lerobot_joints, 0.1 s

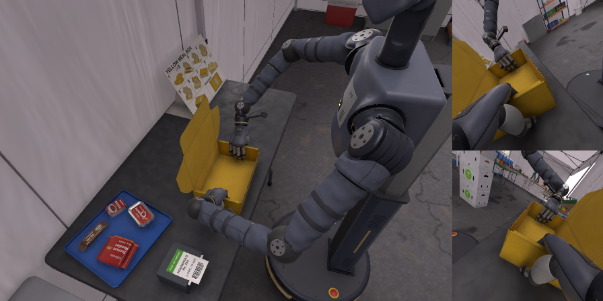R joints 62 39 -109 76 -36 38 90, 433 -119 781, -17 19 -97, 7 98 18, 6, tips 17 36 124, 21 57 125, 4 58 124, -12 58 121, -28 66 109. L joints 31 31 -45 67 92 -75 -82, 452 156 777, -16 -13 -98, 7 99 -15, 5, tips 17 -32 124, 21 -52 125, 4 -52 124, -12 -52 121, -27 -53 109. Torso joints 779. Base. Camera 272 733 1759, 19 -65 -73, -97 -25 -3
{"right_j1.pos": 62.0, "right_j2.pos": 38.8, "right_j3.pos": -109.1, "right_j4.pos": 75.8, "right_j5.pos": -35.9, "right_j6.pos": 38.0, "right_j7.pos": 89.8, "right_grip.pos": 7, "right_thumb_x.pos": 16.6, "right_thumb_y.pos": 36.0, "right_thumb_z.pos": 123.9, "right_index_x.pos": 21.1, "right_index_y.pos": 56.8, "right_index_z.pos": 125.1, "right_middle_x.pos": 4.2, "right_middle_y.pos": 57.8, "right_middle_z.pos": 124.2, "right_ring_x.pos": -12.3, "right_ring_y.pos": 57.5, "right_ring_z.pos": 121.2, "right_little_x.pos": -27.9, "right_little_y.pos": 65.8, "right_little_z.pos": 108.8, "left_j1.pos": 30.6, "left_j2.pos": 30.9, "left_j3.pos": -45.2, "left_j4.pos": 67.2, "left_j5.pos": 91.9, "left_j6.pos": -74.6, "left_j7.pos": -82.5, "left_grip.pos": 5, "left_thumb_x.pos": 16.9, "left_thumb_y.pos": -31.8, "left_thumb_z.pos": 124.3, "left_index_x.pos": 20.5, "left_index_y.pos": -51.9, "left_index_z.pos": 124.9, "left_middle_x.pos": 4.5, "left_middle_y.pos": -51.9, "left_middle_z.pos": 123.6, "left_ring_x.pos": -12.3, "left_ring_y.pos": -52.0, "left_ring_z.pos": 121.1, "left_little_x.pos": -27.3, "left_little_y.pos": -53.2, "left_little_z.pos": 109.2, "t1.pos": 778.9, "forward.pos": 0.0, "left.pos": 0.0, "turn_left.pos": 0.0}

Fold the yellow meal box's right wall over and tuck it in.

{"right_j1.pos": 60.3, "right_j2.pos": 38.4, "right_j3.pos": -108.0, "right_j4.pos": 73.1, "right_j5.pos": -33.9, "right_j6.pos": 40.4, "right_j7.pos": 89.1, "right_grip.pos": 10, "right_thumb_x.pos": 17.0, "right_thumb_y.pos": 33.5, "right_thumb_z.pos": 123.9, "right_index_x.pos": 21.1, "right_index_y.pos": 59.4, "right_index_z.pos": 125.1, "right_middle_x.pos": 4.2, "right_middle_y.pos": 60.3, "right_middle_z.pos": 124.2, "right_ring_x.pos": -12.3, "right_ring_y.pos": 60.0, "right_ring_z.pos": 121.2, "right_little_x.pos": -28.1, "right_little_y.pos": 67.9, "right_little_z.pos": 108.8, "left_j1.pos": 31.8, "left_j2.pos": 28.0, "left_j3.pos": -45.7, "left_j4.pos": 59.2, "left_j5.pos": 92.8, "left_j6.pos": -76.2, "left_j7.pos": -84.7, "left_grip.pos": 8, "left_thumb_x.pos": 16.9, "left_thumb_y.pos": -30.4, "left_thumb_z.pos": 124.2, "left_index_x.pos": 20.5, "left_index_y.pos": -54.5, "left_index_z.pos": 124.9, "left_middle_x.pos": 4.5, "left_middle_y.pos": -54.9, "left_middle_z.pos": 124.1, "left_ring_x.pos": -12.2, "left_ring_y.pos": -55.0, "left_ring_z.pos": 121.1, "left_little_x.pos": -27.2, "left_little_y.pos": -55.3, "left_little_z.pos": 109.2, "t1.pos": 777.2, "forward.pos": 0.0, "left.pos": 0.0, "turn_left.pos": 0.0}
